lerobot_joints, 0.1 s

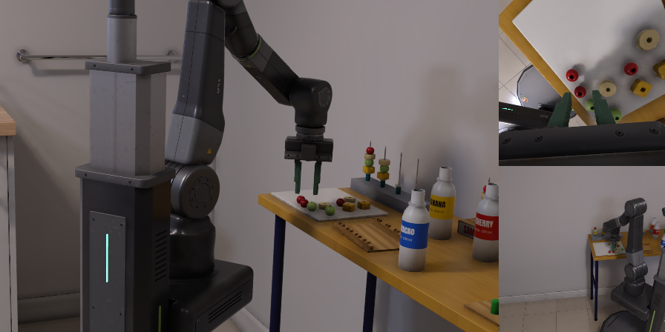R joints 17 17 108 0 55 -36, 368 -162 873, 0 0 -100, 32 -95 0, 31. Torso joints 337. Base. Camera -1405 -838 1352, 88 41 -22, 43 -90 4
{"j1.pos": 16.9, "j2.pos": 16.6, "j3.pos": 108.3, "j4.pos": 0.0, "j5.pos": 55.1, "j6.pos": -35.7, "grip.pos": 28, "t1.pos": 336.8, "forward.pos": 0.0, "left.pos": 0.0, "turn_left.pos": 0.0}

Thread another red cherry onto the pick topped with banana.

{"j1.pos": 16.6, "j2.pos": 18.2, "j3.pos": 110.3, "j4.pos": 0.0, "j5.pos": 51.6, "j6.pos": -37.1, "grip.pos": 30, "t1.pos": 336.8, "forward.pos": 0.1, "left.pos": 0.0, "turn_left.pos": 0.0}
